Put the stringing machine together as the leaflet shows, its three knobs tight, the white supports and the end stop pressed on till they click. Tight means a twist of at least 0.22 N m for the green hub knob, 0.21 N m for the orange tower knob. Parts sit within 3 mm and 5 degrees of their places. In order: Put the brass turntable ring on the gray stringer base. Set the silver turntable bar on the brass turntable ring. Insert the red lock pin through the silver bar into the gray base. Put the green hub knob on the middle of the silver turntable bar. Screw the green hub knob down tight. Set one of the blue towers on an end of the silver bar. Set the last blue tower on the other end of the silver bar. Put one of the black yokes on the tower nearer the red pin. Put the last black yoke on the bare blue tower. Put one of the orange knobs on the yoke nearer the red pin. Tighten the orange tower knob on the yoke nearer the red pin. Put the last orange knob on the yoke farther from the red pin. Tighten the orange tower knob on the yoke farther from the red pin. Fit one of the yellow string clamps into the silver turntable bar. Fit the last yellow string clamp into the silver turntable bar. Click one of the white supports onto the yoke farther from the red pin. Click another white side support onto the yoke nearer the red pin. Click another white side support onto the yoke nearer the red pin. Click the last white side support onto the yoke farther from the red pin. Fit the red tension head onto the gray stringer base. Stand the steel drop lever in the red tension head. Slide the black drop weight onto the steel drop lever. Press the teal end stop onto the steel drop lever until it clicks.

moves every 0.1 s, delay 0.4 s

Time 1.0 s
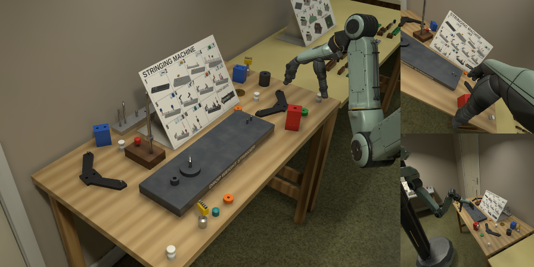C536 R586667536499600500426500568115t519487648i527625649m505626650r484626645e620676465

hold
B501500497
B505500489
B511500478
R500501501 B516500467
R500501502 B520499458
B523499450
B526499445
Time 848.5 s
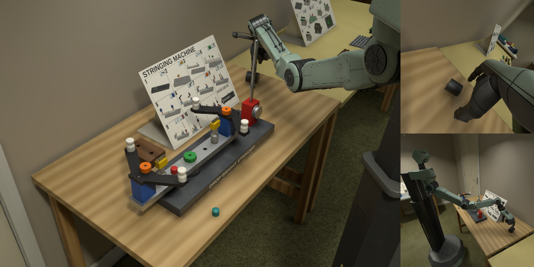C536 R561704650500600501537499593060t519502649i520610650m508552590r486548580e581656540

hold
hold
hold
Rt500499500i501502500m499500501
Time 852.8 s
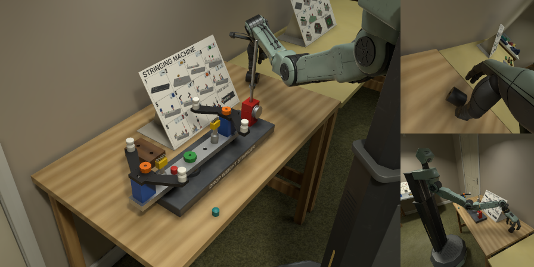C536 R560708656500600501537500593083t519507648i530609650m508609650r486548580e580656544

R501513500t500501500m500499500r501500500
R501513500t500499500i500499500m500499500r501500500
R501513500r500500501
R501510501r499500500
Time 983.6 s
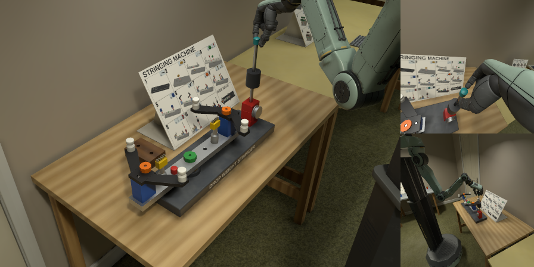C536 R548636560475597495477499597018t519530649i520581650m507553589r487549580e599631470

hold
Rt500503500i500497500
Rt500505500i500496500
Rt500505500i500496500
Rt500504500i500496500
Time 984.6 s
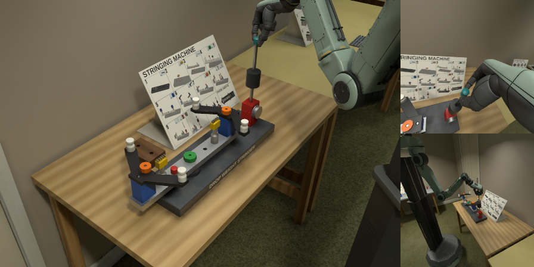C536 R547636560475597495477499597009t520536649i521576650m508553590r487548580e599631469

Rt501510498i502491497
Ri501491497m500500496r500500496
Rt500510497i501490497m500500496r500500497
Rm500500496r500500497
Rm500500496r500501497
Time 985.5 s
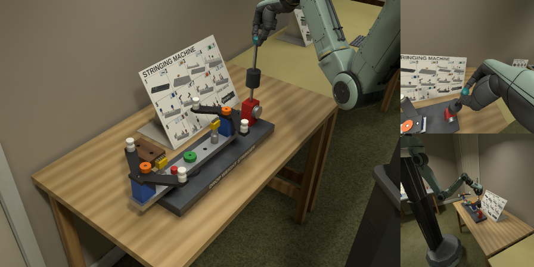C536 R547636560475597495477500597005t520538648i521574650m508552582r487549573e599631469

hold
hold
Rm500501499r500501499
hold
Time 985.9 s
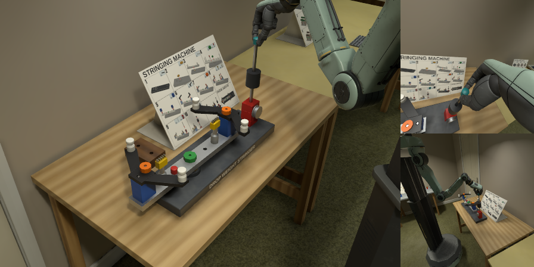C536 R547636560475597495477499597005t520538648i521574650m508552578r487550570e599631469

hold
hold
hold
R500499499
hold
R500498500
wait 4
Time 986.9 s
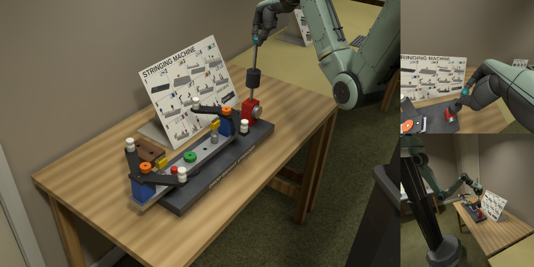C536 R547636560475597495477500597006t520538648i521574650m508554576r487552568e599631469

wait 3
Rt501505499i501495499
Rt501500500i500499500
Rt500499500i500501500
hold
Rt500499500i500501500
hold
Rt500495500i499505500m500500501r500500501
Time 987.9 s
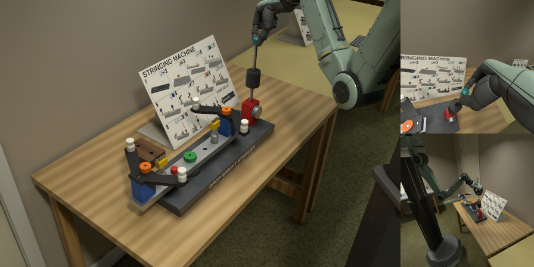C536 R547635560475597495477499597009t520537648i521575650m508554576r487552568e599631470

Rt500492500i499508500m500501504r500498505
Rt500489500i499511499m500498508r500499506
Rt500488500i499511499m500496507r500499506
Rt500488500i499511500m500499507r500499506
Rt500489500i500511500m500501506r500499505
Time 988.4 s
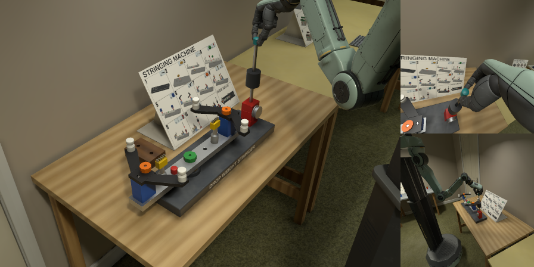C536 R547635560475597495477499597014t519534648i520579650m508554577r487551568e599631470

Rt500489500i500511500r500499504
Rt500489500i500510500
hold
hold
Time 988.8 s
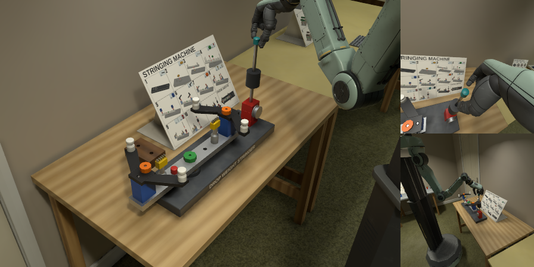C536 R547635560475597495477499597037t519517649i519595650m508552587r487549578e599631470

Rt500499500
hold
hold
hold
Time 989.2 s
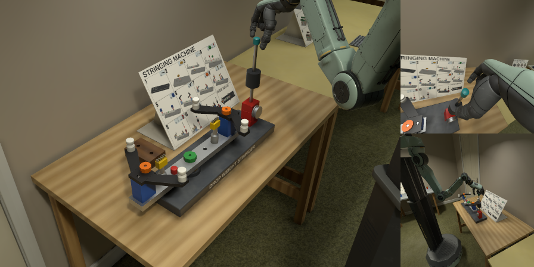C536 R547635560475597495477499597053t519507649i519605650m508553589r487548580e599631470

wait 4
R500499500
R500497501
R500492501499500501500
R500487501499500503500
R502484500499500504500
R505481500499500504500
R511482500499500506500
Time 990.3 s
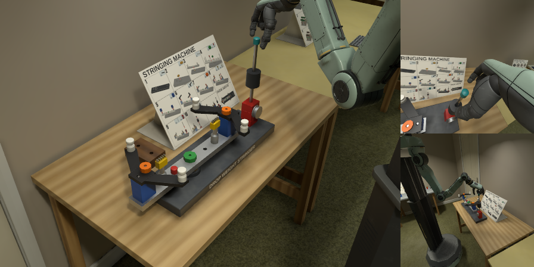C536 R547634560475597494477500597053t519506649i519605650m508553589r487548580e599631470

R518488499498500507500
R525493499497500508500
R527496499497500509500
R528498499498500510500
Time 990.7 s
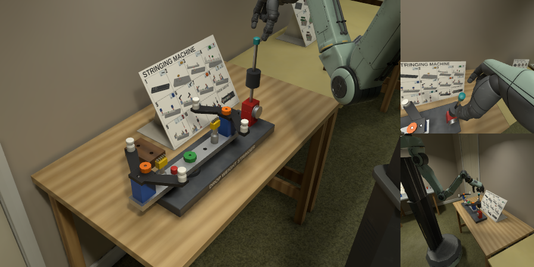C536 R549626560468594493477499597053t519506649i519605650m508553589r487548580e600629474

R528499499498500509500
R528499498498500509500
R527498498498500509500
R525498499498500508500
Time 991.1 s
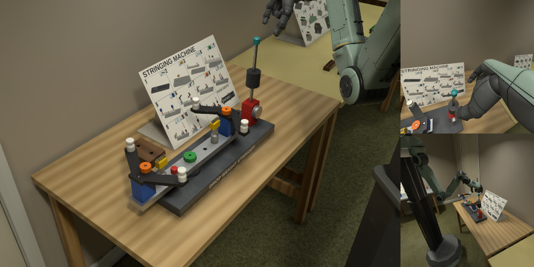C536 R558623560457590490477500597053t519506649i519605650m508553589r487548580e604630473

R521499499498500506500
R515499499498500505500
R509499500
R504500500499500501500
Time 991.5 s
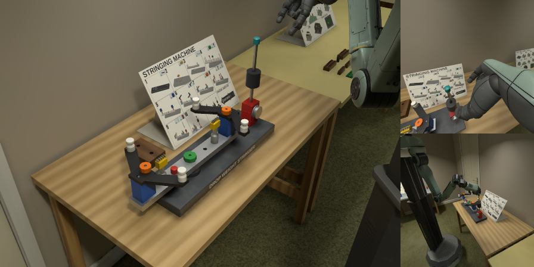C536 R570622559445583488477499597053t519506649i519605650m508553589r487548580e610631470

R501500500
hold
hold
hold
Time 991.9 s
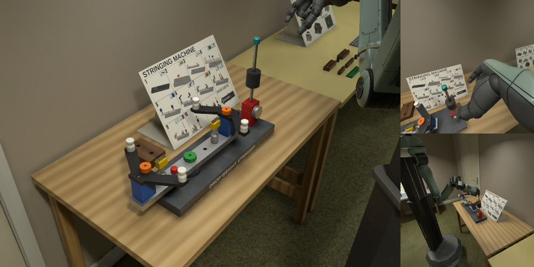C536 R576622559440579486477500597053t519506649i519605650m508553589r487548580e613631470

hold
hold
hold
hold
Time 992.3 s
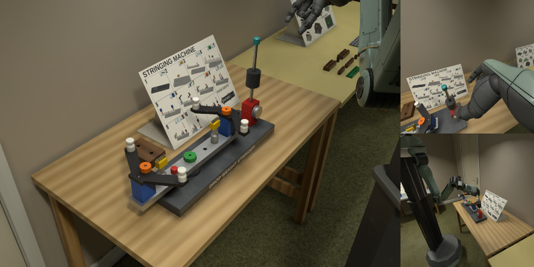C536 R576622559440579486477500597053t519506649i519605650m508553589r487548580e614631470

hold
hold
hold
hold
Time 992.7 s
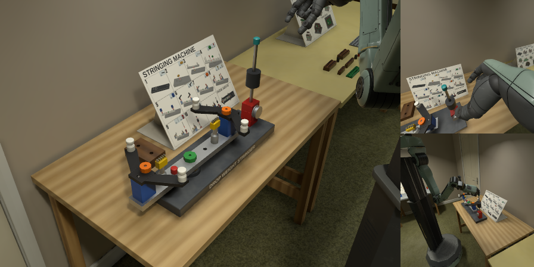C536 R576622559440579486477500597053t519506649i519605650m508553589r487548580e614631470

done
